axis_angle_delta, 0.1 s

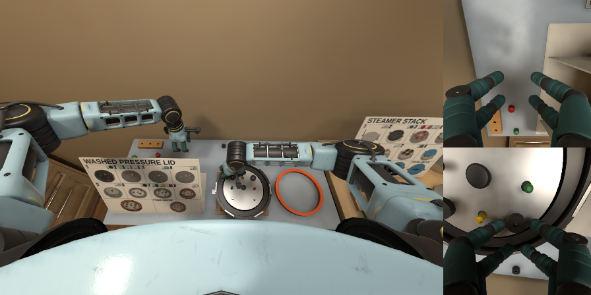R 351 -45 92, 8 2 -100, -20 98 0, 30, tips 19 -23 131, 19 24 131, -19 12 127, -19 -12 127. L 460 171 156, 0 0 -100, -100 3 0, 34, tips 18 25 131, 19 -25 131, -19 -25 131, -19 25 131. Base. Head 0 60. Camera 121 1 730, 49 0 -87, 0 -100 0

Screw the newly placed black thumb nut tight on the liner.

right position: -0.6 0.9 0.1; rotation: 0.00 0.00 1.00 36.5; thumb: 0.0 0.0 0.0; index: 0.0 0.1 0.0; middle: 0.0 1.0 0.3; ring: 0.0 -1.0 0.3
left position: 0.0 0.0 0.0; gripper: 3.4; thumb: 0.0 0.1 0.0; index: 0.0 0.0 0.0; middle: 0.0 0.0 0.0; ring: 0.0 0.0 0.0
base: 0.0 0.0 0.0
